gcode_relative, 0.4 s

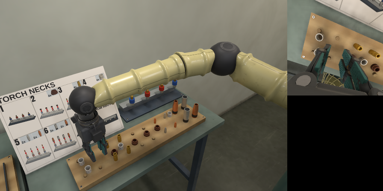R 567 446 57, 0 0 -100, 31 -95 0, 34. Camera 55 452 643, 76 -29 -58, -37 -93 -2

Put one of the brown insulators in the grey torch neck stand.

G91 G1 X12.4 Y-41.6 Z8.2 A0.4 B0.1 C-4.1 S24.0
